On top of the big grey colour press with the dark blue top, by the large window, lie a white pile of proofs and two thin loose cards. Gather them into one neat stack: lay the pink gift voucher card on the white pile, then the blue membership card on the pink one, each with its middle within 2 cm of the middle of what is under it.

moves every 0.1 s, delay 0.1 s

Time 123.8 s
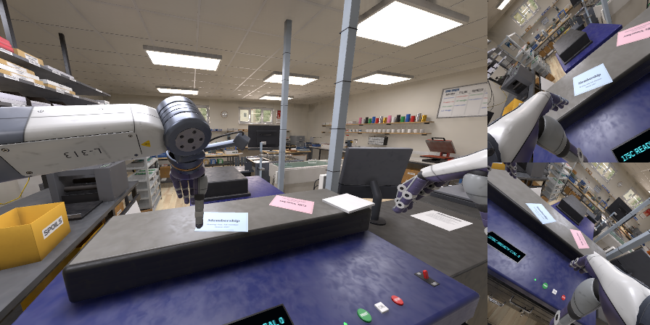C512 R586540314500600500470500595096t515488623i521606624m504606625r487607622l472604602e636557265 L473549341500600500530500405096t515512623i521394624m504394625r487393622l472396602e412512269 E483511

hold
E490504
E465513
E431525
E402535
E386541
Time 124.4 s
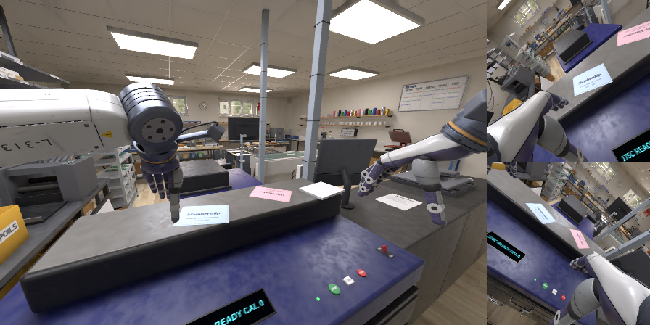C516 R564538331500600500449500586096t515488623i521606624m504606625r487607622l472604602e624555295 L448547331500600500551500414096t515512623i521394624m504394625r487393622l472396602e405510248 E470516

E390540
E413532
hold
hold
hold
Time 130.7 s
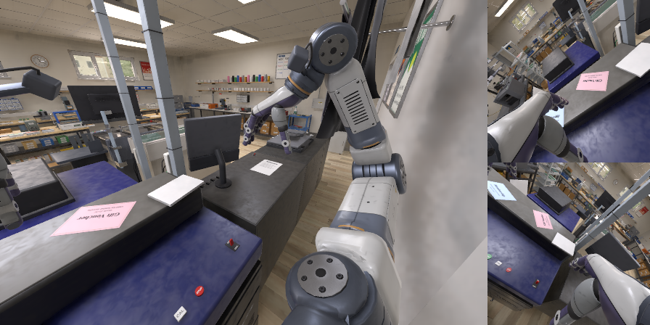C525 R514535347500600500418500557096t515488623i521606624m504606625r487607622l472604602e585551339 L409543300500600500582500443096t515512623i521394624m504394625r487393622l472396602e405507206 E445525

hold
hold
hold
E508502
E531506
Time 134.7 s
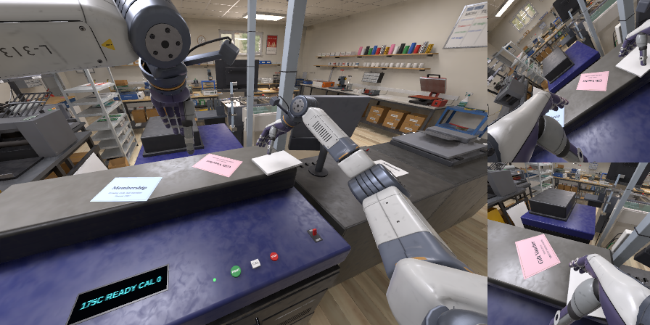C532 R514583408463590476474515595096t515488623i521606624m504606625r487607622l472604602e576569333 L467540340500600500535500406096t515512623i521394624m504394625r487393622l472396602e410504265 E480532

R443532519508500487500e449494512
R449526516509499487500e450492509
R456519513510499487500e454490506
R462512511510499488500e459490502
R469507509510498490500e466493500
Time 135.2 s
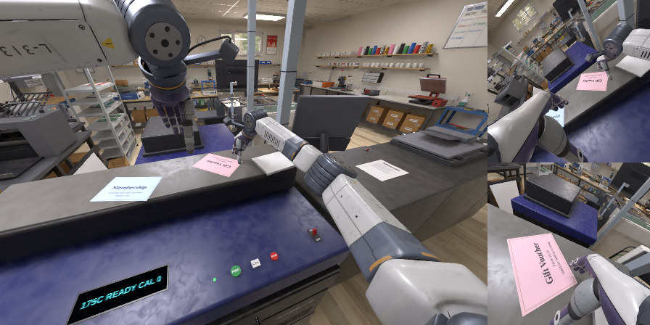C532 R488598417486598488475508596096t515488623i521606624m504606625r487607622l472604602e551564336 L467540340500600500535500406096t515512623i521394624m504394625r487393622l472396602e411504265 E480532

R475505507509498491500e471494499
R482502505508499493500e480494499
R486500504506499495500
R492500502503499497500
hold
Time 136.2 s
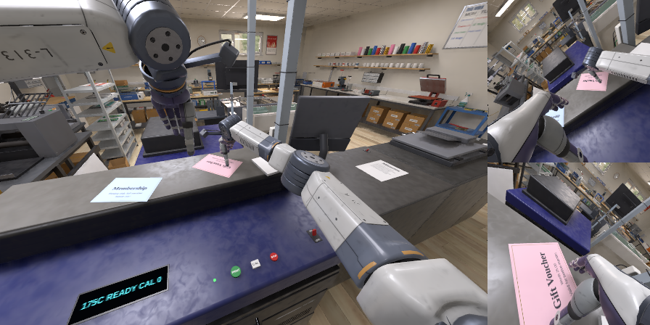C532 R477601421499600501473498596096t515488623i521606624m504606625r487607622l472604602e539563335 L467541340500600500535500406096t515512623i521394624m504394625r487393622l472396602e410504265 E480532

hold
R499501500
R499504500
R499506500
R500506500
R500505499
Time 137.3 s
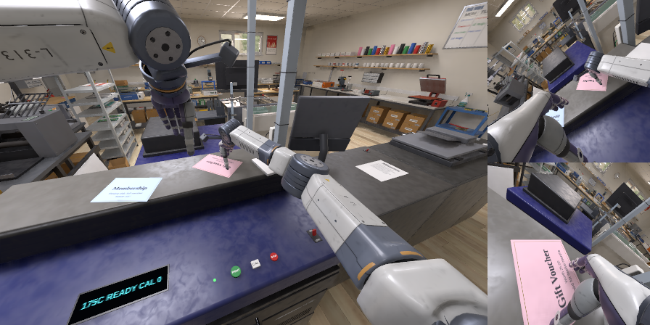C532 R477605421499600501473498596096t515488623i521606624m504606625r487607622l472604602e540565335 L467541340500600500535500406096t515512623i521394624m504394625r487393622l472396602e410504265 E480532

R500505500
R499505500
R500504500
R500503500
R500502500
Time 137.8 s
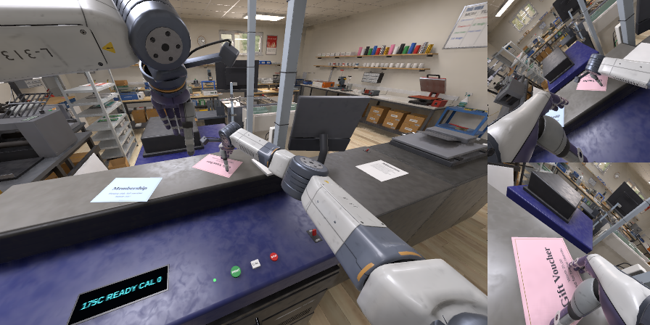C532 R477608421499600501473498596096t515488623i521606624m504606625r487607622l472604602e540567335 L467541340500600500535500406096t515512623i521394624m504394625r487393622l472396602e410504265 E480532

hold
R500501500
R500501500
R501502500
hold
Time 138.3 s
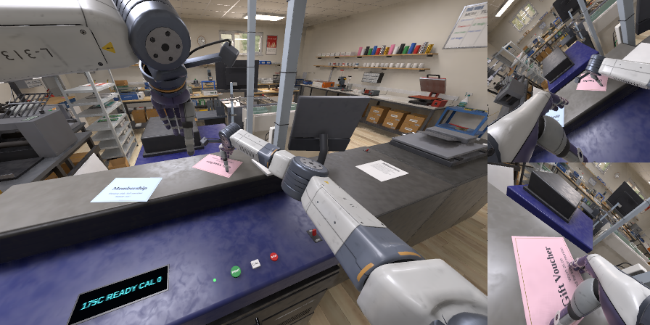C532 R477609421499600501473498596096t515488623i521606624m504606625r487607622l472604602e540567335 L467541340500600500535500406096t515512623i521394624m504394625r487393622l472396602e410504265 E480532

R501501500
R500502500
hold
R499503500
R500500500
hold
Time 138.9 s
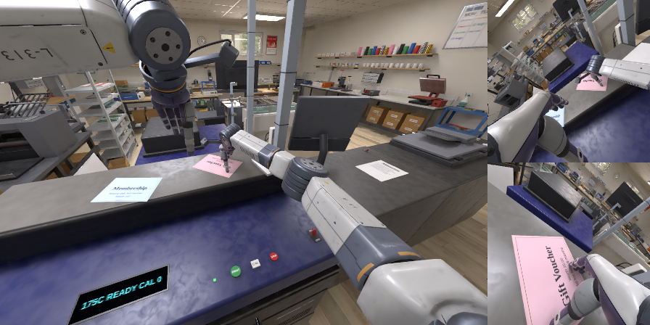C532 R477609421499600502473498596096t515488623i521606624m504607625r487607622l472604602e540567336 L467541340500600500535500406096t515512623i521394624m504394625r487393622l472396602e410504266 E480532

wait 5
R499502500
hold
R500503500
hold
hold
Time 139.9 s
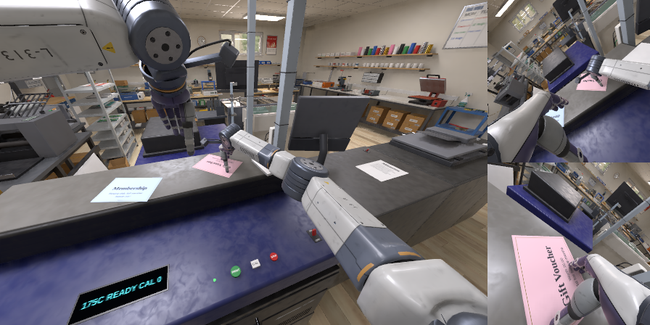C532 R477609421499600502473498596096t515488623i521606624m504606625r487607622l472604602e540567336 L467541340500600500535500406096t515512623i521394624m504394625r487393622l472396602e410504266 E480532

R500503501
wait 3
R500503500
hold
R501504499500499500500m501499501
R501504498500498500500
R502503497499497500500
R502503496499496500500
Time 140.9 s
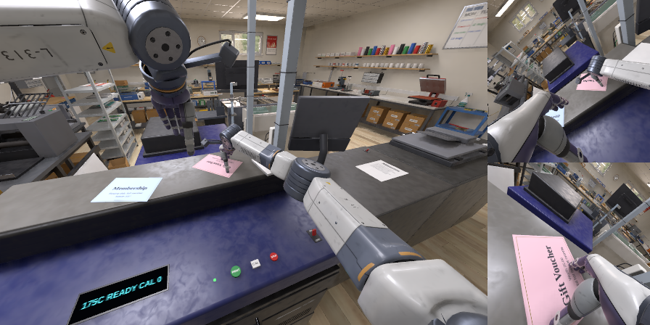C532 R477609420499600503472497596096t515488623i521606624m504607625r487607622l472604602e542568336 L467541340500600500535500406096t515512623i521394624m504394625r487393622l472396602e410504266 E480532

R503504495499495499500
R504504494499494500500
R504504493499493500500m501497501
R505504493499493500500m501496501
R504504494499493500500t499499500
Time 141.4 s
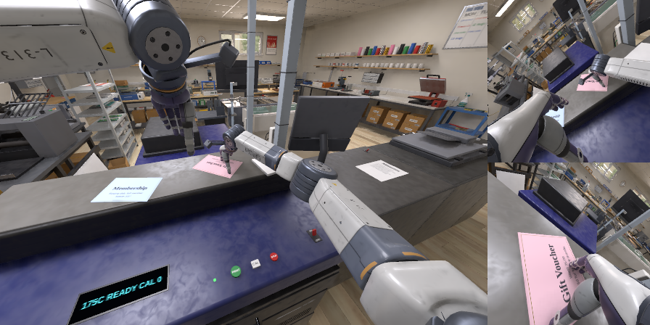C532 R479609417499600502462497592096t516488623i521606624m504609625r487607622l472604602e548570336 L467541340500600500535500406096t515512623i521394624m504394625r487393622l472396602e410504265 E480532

R504504494499494500500m500495501
R504504493499494500500
R504504493499493500500m500494501
R504504493499493500500t499499500m500494500
R504504493499493499500
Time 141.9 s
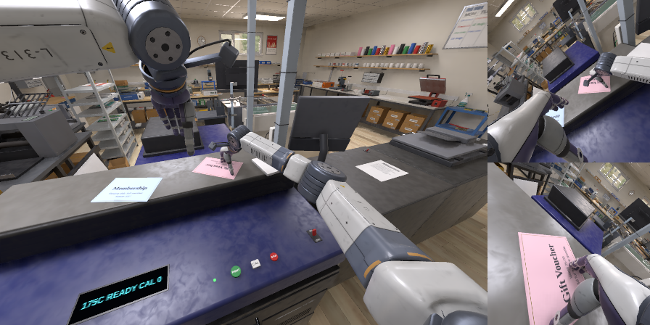C532 R480609414498600502453497588096t516488623i521606624m504608625r487607622l472604602e553571336 L467541340500600500535500406096t515512623i521394624m504394625r487393622l472396602e410504265 E480532

R504504494499494499500
R504503494499494500500
R504503494499493500500
R504504493499493500500
R503504493499493500500m501498501
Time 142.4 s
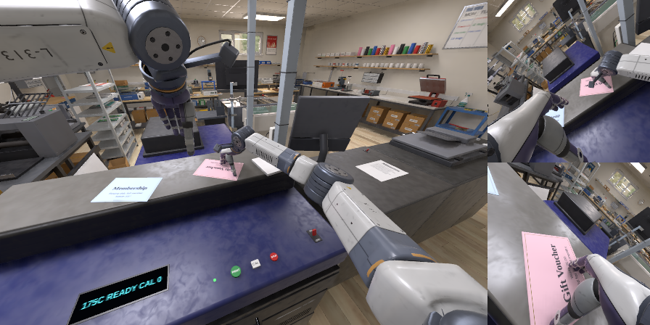C532 R482609411498600502442497581096t515487623i521606624m504605625r487607622l472604602e558572335 L467541340500600500535500406096t515512623i521394624m504394625r487393622l472396602e410504265 E480532

R503504493499493500500
R503504493499494500500t500501500
R504504493499494499500
R503504493499493499500m501497501
R503504494499493500500
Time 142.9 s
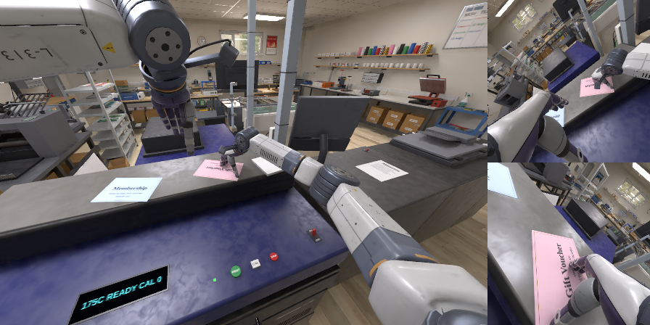C532 R483609407498600502433497574096t515488623i521606624m504606625r487607622l472604602e562573335 L467541340500600500535500406096t515512623i521394624m504394625r487393622l472396602e410504265 E480532

R503504494499494500500t500499500
R503504494499494500500
R503504494499495499500m500497501
R502504496499496499500t500498499
R502504498
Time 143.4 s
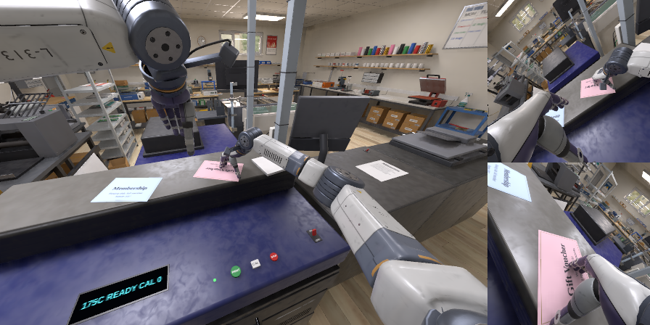C532 R484609405498600502426497568096t515489623i521606624m504606625r487607622l472604602e564574335 L467541340500600500535500406096t515512623i521394624m504394625r487393622l472396602e410504265 E480532

R501504499499499500500
hold
Rt501499500
Rm501496501
hold
hold
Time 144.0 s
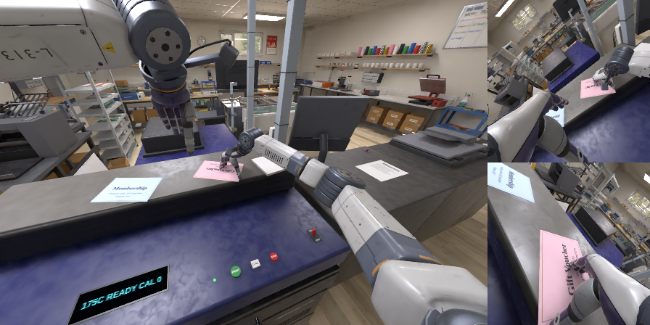C532 R484609404497600502425497566096t515486622i521606624m503607625r487607622l472604602e565574334 L467541340500600500535500406096t515512623i521394624m504394625r487393622l472396602e410504265 E480532

R501504498t501501500
R502503497m502496501
R502503495
R503503494
R503503493
R503503492t500500501
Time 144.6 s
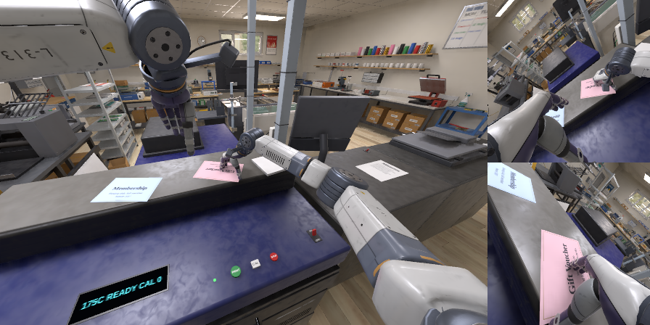C532 R485609403497600502425497566096t516487623i521606624m505607625r487607622l472604602e567575334 L467541340500600500535500406096t515512623i521394624m504394625r487393622l472396602e410504265 E480532

R503503492
R504503492500500500500t499501500m500495501
R504504492
R504504492501500501500m499496501
R503505493502500503500
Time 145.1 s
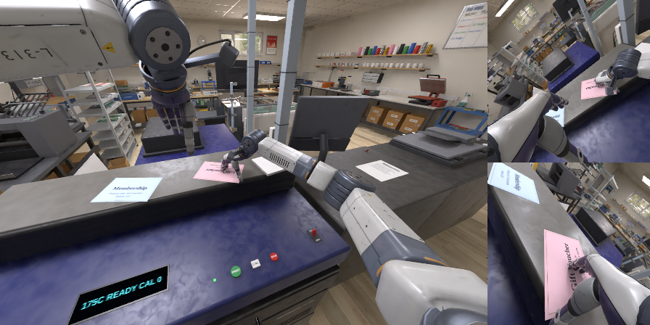C532 R487610398496600503425495566096t515488623i521606624m505606625r487607622l472604602e572576332 L467541340500600500535500406096t515512623i521394624m504394625r487393622l472396602e410504265 E480532

R503506494503500504500
R504506495504500505500m500496500
R504507495505500506500
R503507496505500507500
R502506496505500507500m500498500
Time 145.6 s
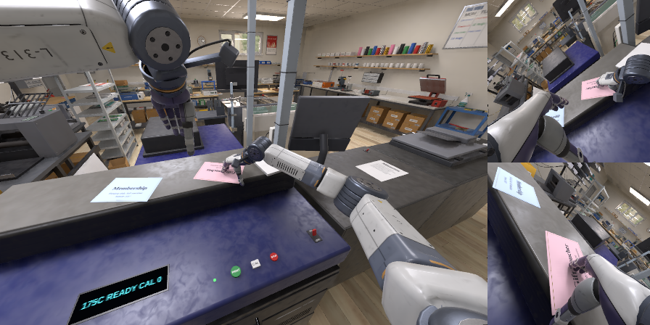C532 R488611396488599510426484565096t515488623i521606624m504605625r487607622l472604602e579580330 L467541340500600500535500406096t515512623i521394624m504394625r487393622l472396602e410504265 E480532

R502505496506500507500
R502506497506500507500
R501506497506500507500m501501500
R501505498506500507500
R501505497506500507500m500502500
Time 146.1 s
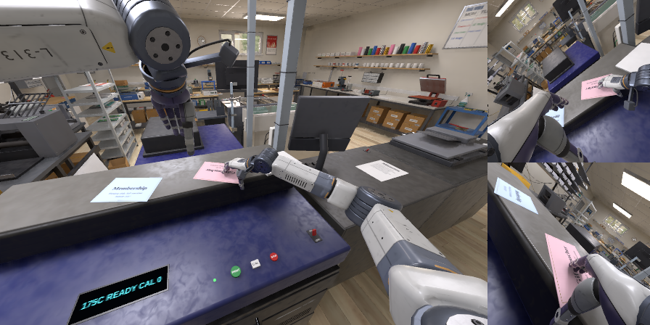C532 R488614394474594522430466562096t515488623i521606624m504604625r487607622l472604602e587586324 L467541340500600500535500406096t515512623i521394624m504394625r487393622l472396602e410504265 E480532

R501505498506500507500
R500506498506500507500
R500506498506500507500
R500506498505500506500
R500505499504500504500
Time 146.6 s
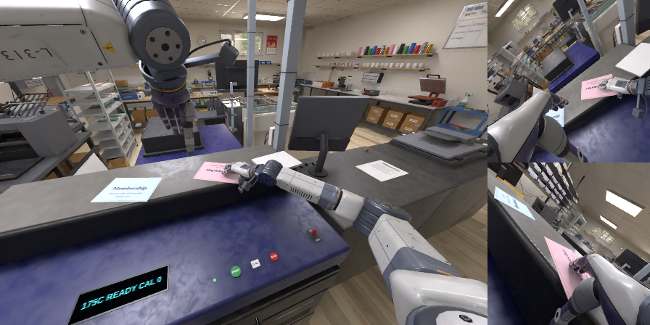C532 R488616394464588531434453558096t515488623i521606624m504606625r487607622l472604602e591591321 L467541340500600500535500406096t515512623i521394624m504394625r487393622l472396602e410504265 E480532

hold
R499502500501500501500
hold
hold
R500501500
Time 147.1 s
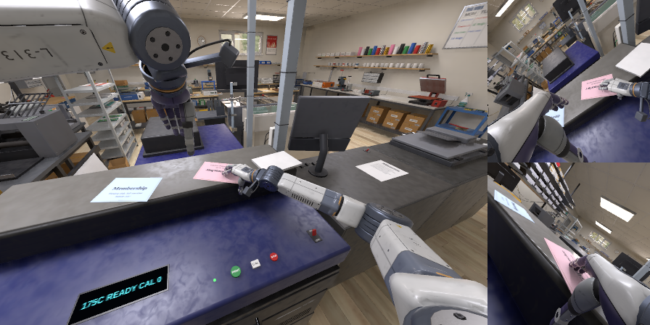C532 R488617394460585534436447556096t515488623i521606624m504607625r487607622l472604602e591594319 L467541340500600500535500406096t515512623i521394624m504394625r487393622l472396602e410504265 E480532

hold
R500502500
hold
R500502499
Rm501499501
R500502498
R501502497m501498501
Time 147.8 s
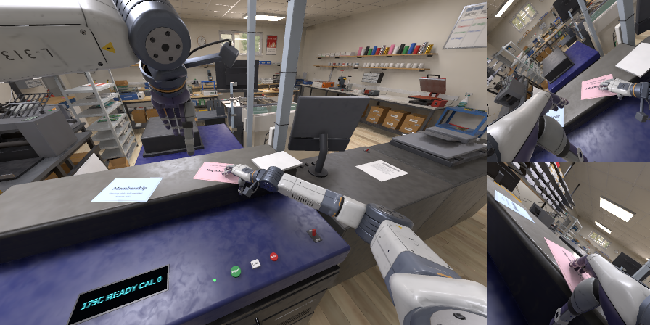C532 R488618394460585535437447556096t515488623i521607624m504608625r487607622l472604602e592594319 L467541340500600500535500406096t515512623i521394624m504394625r487393622l472396602e410504265 E480532

R501502495m501497501
R501502494i500498501m501496501
R501503494
R502503494m501495501
R502504494i500497501
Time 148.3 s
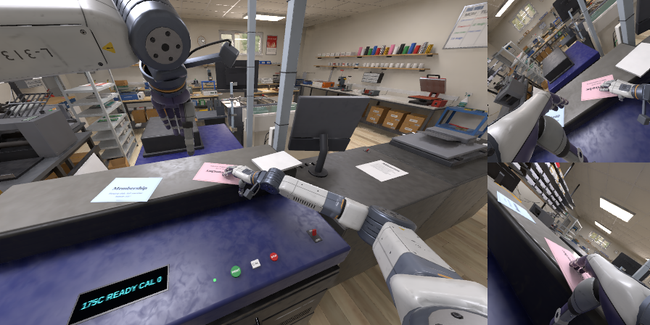C532 R488618391460585535437447556096t515488623i521607624m504609625r487607622l472604602e593595317 L467541340500600500535500406096t515512623i521394624m504394625r487393622l472396602e410504265 E480532

R502504494m501494500
R502505493
R502505493m500493501
R503505493i500496501m500493501
R503505493i500495502m500492502
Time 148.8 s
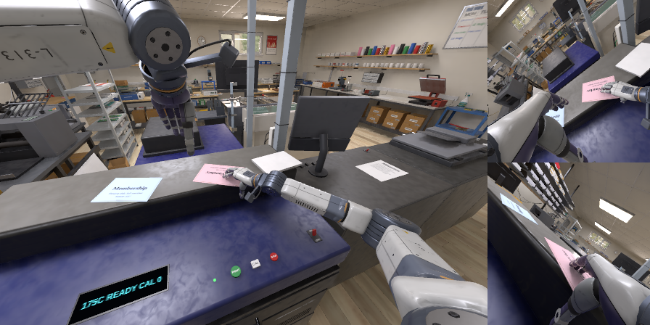C532 R489618388460584535437446556096t515488623i521608623m504609624r487607622l472604602e595596315 L467541340500600500535500406096t515512623i521394624m504394625r487393622l472396602e410504265 E480532

R502505493
R502506494m501491502
R502506493i500494502
R503507493
R503507493m501490502
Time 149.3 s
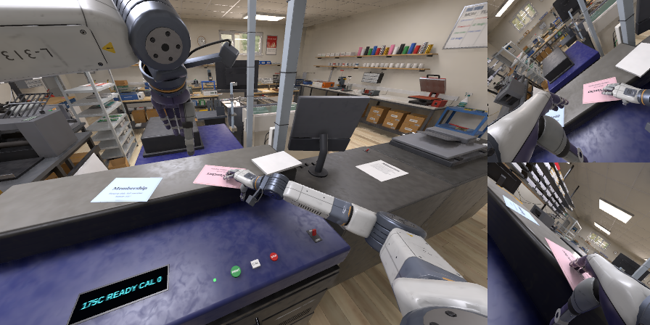C532 R490618385459584535437446556096t515488623i521607624m504608625r487607622l472604602e597597313 L467541340500600500535500406096t515512623i521394624m504394625r487393622l472396602e410504265 E480532

R502507493i501494502
R502507494i501493502m501489502
R502507495
R502507496
R501507497m500488502
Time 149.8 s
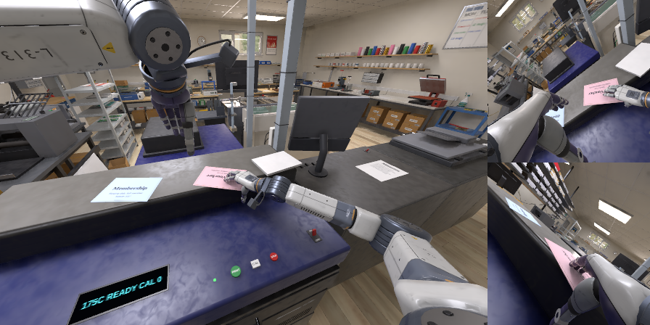C532 R491618382459584536437446556096t515488623i521607624m504608625r487607622l472604602e599597312 L467541340500600500535500406096t515512623i521394624m504394625r487393622l472396602e410504266 E480532

Ri500493502
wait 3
Ri500492502m501488502
Ri500491503
Ri500490503
Ri500489503
Ri500488503
hold
Ri500488502m500489501
Ri500488503
Ri500488503
hold
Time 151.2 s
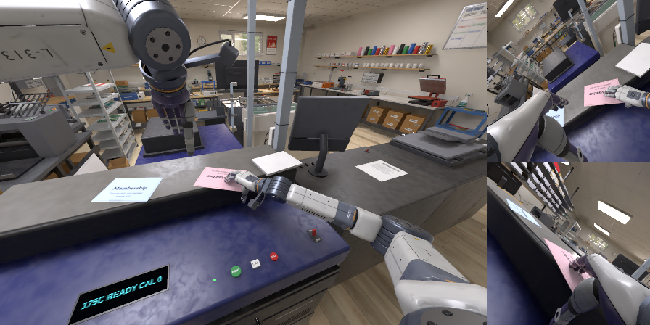C532 R491618382459584536437445555096t515488623i521603625m504605625r487607622l472604602e599597312 L467541340500600500535500406096t515512623i521394624m504394625r487393622l472396602e410504266 E480532

hold
Rm501491501
hold
hold
Rm501492501
hold
hold
hold
hold
Rm500493501
hold
hold
hold
Ri499488502m501494501
hold
hold
Ri500488503
Ri500487503
hold
Ri500488503m500494501
hold
hold
Rm501495502
hold
Rm501495501
hold
hold
hold
hold
hold
hold
hold
hold
Rm500495501
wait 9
Rm501495500
hold
hold
hold
hold
hold
Rm500496501
hold
hold
hold
Rm500496502
hold
hold
hold
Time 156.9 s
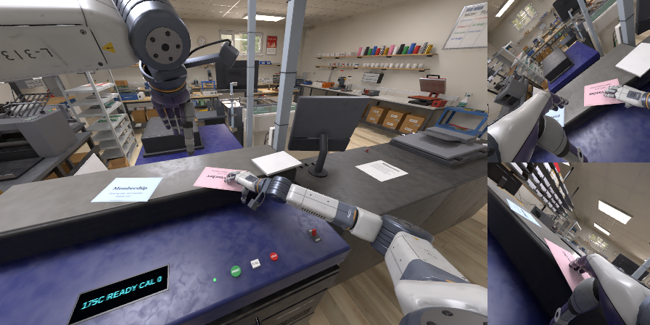C532 R491618381459584536437445555096t515488623i521604625m504606626r487607622l472604602e599597312 L467541340500600500535500406096t515512623i521394624m504394625r487393622l472396602e410504266 E480532

hold
Rm501495501
hold
hold
Rm500495500
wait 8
Rm501496501
hold
hold
hold
hold
hold
hold
Rm500495502
hold
hold
hold
hold
Rm500495501
hold
hold
Rm500495500
hold
hold
hold
hold
Rm501496501
hold
hold
hold
hold
hold
hold
hold
R501504501499500499500
R501506500498500498500
R502505500i500488503m500496501
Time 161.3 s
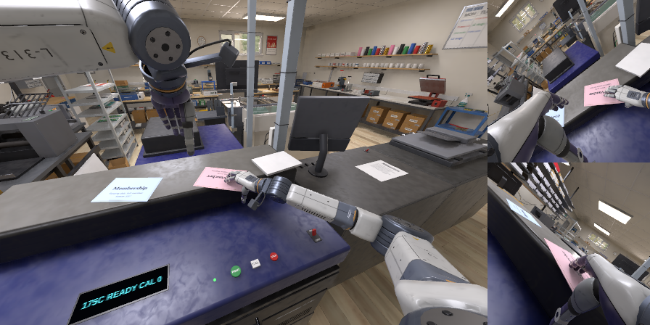C532 R491618381458584536437445555096t515488623i521604625m504606625r487607622l472604602e599597312 L467541340500600500535500406096t515512623i521394624m504394625r487393622l472396602e410504266 E480532

R503503499
R503501498498500498500m500497501
R502499498
R501498497499502499500
R500497495500504500500t500501501i500489502m500498500r500498500l500499501
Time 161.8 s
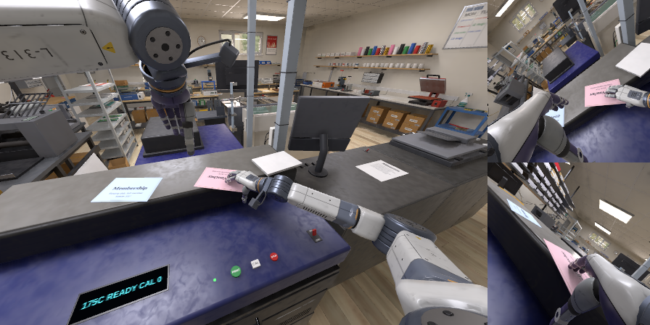C532 R492616380460585535437447556096t515488623i521599626m504603626r487607622l472604602e600596312 L467541340500600500535500406096t515512623i521394624m504394625r487393622l472396602e410504265 E480532

R499498494502507501500m500501499
R498498492504510503500t500504502i500498501m500502499r500495500l500497502
R497499491505513504500t500502501i500503500m500500499r500498500l500498501
R496498491506515504500t500504501i500506499m500497500r500496500l500498501
R495499492507516504500t500505501i500503499m500498500r500498500l500498501
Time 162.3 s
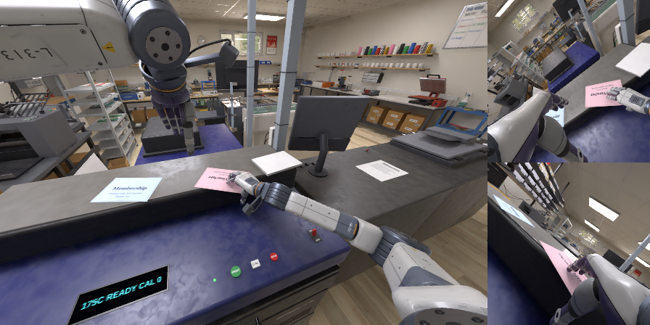C532 R491615377462581544447442562093t515491624i521595627m504604625r488603622l472602604e597606307 L467541340500600500535500406096t515512623i521394624m504394625r487393622l472396602e410504265 E480532

R494499493508516504500t500504500i500504498m500496500r500496500l500499501
R494499494508516504500i500503499
R494499494507515504500t500503499i500504498m500495500r500496500l500498501
R494499496507514503500t500502500i500504498r500497500e472524486
R493500497507513502500t500504500i500498498m500495500r500495500
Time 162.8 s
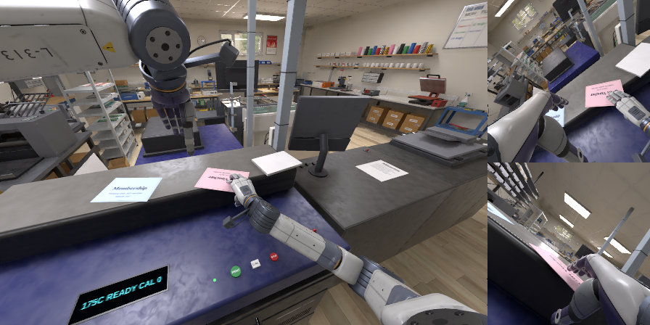C532 R489614374471572563470430565085t515497624i521595627m504598625r488598622l472598605e584624297 L467541340500600500535500406096t515512623i521394624m504394625r487393622l472396602e410504265 E480532

R492499499508512501500t500507501i500505499m500498500r500498500l500498501
R492499499507512501500t500517501i500499500m500496500
R492499500508512501500t500504500i500497499m500495500r500496500l500496502
R492499500508512501500t500503500i500499500m500498500r500497500l500498501
R492500500508511501500t501513499i500493500m500494500r500495500l500496501
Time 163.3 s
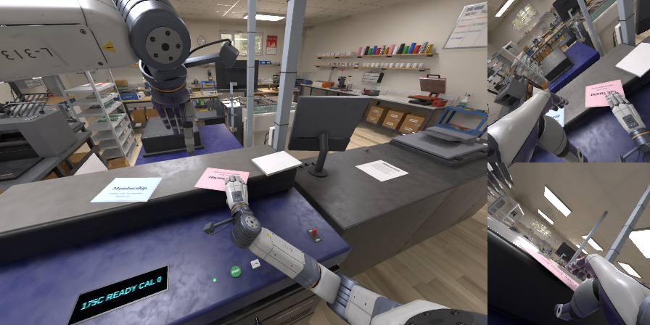C532 R486613374485562577487421560069t515510625i521595627m504592625r488594622l472595607e569633291 L467541340500600500535500406096t515512623i521394624m504394625r487393622l472396602e410504265 E480532

R493500501508511501500t500501499i500497499r500495500l500496501
R494501503508512500500t500500499i500493499m500495500r500495500l500495501
R494501503508512500500t499498500i500495499m500495500r500495500l500492501e477502500
R494501503508512499500i500491499m500495500r500495500e482497507
R496501504508511499500t500504500i500490500m500495500r500495500l500494500e486494512
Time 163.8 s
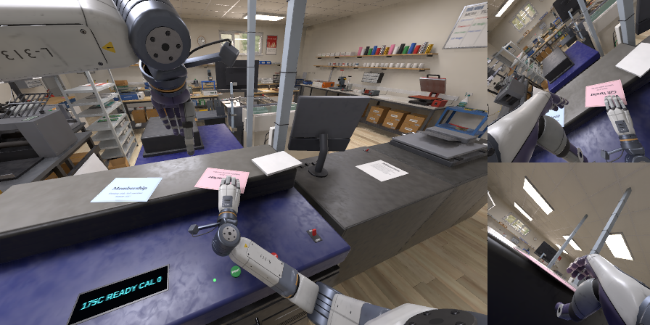C532 R483613375503549587501413549059t515512624i521586626m504585625r488586622l472585609e554636289 L467541340500600500535500406096t515512623i521394624m504394625r487393622l472396602e410504265 E480532

R497501505507510499500t500503500i500496500m500495500r500495500l500496500e486494511
R499501505507510499500t500503500i500495500m500495500r500495500l500496500
R499501505506509499500t500503500i500496500m500495500r500495500l500496500
R499501504504507499500t500504500i500495500m500495500r500495500
R499501503503505499500i500498500m500499500r500496500
